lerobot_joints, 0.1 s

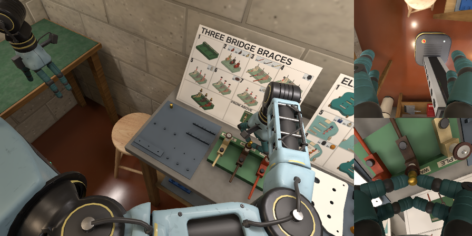R joints 75 57 -80 76 83 -87 -46, 534 -384 934, -1 0 -100, 44 90 0, 6, tips 19 -12 108, 19 11 109, -19 6 108, -19 -6 108. L joints -7 127 13 140 -62 66 -39, 318 250 1047, 0 0 -100, 0 -100 0, 112, tips 19 66 131, 19 -66 131, -19 -66 131, -19 66 131. Torso joints 729. Base. Camera 93 -344 1553, 51 29 -81, 52 -86 2
{"right_j1.pos": 75.4, "right_j2.pos": 57.5, "right_j3.pos": -79.6, "right_j4.pos": 76.2, "right_j5.pos": 83.0, "right_j6.pos": -86.6, "right_j7.pos": -45.9, "right_grip.pos": 6, "right_thumb_x.pos": 18.6, "right_thumb_y.pos": -11.6, "right_thumb_z.pos": 108.4, "right_index_x.pos": 18.6, "right_index_y.pos": 11.0, "right_index_z.pos": 108.6, "right_middle_x.pos": -18.6, "right_middle_y.pos": 6.1, "right_middle_z.pos": 107.9, "right_ring_x.pos": -18.6, "right_ring_y.pos": -6.4, "right_ring_z.pos": 107.8, "left_j1.pos": -6.6, "left_j2.pos": 126.5, "left_j3.pos": 13.0, "left_j4.pos": 140.3, "left_j5.pos": -61.8, "left_j6.pos": 65.6, "left_j7.pos": -39.4, "left_grip.pos": 100, "left_thumb_x.pos": 18.6, "left_thumb_y.pos": 66.1, "left_thumb_z.pos": 131.0, "left_index_x.pos": 18.6, "left_index_y.pos": -66.1, "left_index_z.pos": 131.0, "left_middle_x.pos": -18.6, "left_middle_y.pos": -66.1, "left_middle_z.pos": 131.0, "left_ring_x.pos": -18.6, "left_ring_y.pos": 66.1, "left_ring_z.pos": 131.0, "t1.pos": 729.0, "forward.pos": 0.0, "left.pos": 0.0, "turn_left.pos": 0.0}

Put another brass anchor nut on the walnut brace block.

{"right_j1.pos": 75.0, "right_j2.pos": 59.8, "right_j3.pos": -79.8, "right_j4.pos": 77.9, "right_j5.pos": 83.6, "right_j6.pos": -85.9, "right_j7.pos": -8.5, "right_grip.pos": 0, "right_thumb_x.pos": 18.6, "right_thumb_y.pos": -9.4, "right_thumb_z.pos": 107.8, "right_index_x.pos": 18.6, "right_index_y.pos": 6.8, "right_index_z.pos": 106.4, "right_middle_x.pos": -18.6, "right_middle_y.pos": 3.4, "right_middle_z.pos": 106.2, "right_ring_x.pos": -18.6, "right_ring_y.pos": -3.6, "right_ring_z.pos": 106.2, "left_j1.pos": -6.9, "left_j2.pos": 126.6, "left_j3.pos": 13.0, "left_j4.pos": 140.3, "left_j5.pos": -62.0, "left_j6.pos": 65.5, "left_j7.pos": -39.4, "left_grip.pos": 100, "left_thumb_x.pos": 18.6, "left_thumb_y.pos": 66.1, "left_thumb_z.pos": 131.0, "left_index_x.pos": 18.6, "left_index_y.pos": -66.1, "left_index_z.pos": 131.0, "left_middle_x.pos": -18.6, "left_middle_y.pos": -66.1, "left_middle_z.pos": 131.0, "left_ring_x.pos": -18.6, "left_ring_y.pos": 66.1, "left_ring_z.pos": 131.0, "t1.pos": 729.8, "forward.pos": 0.0, "left.pos": -0.1, "turn_left.pos": 0.0}
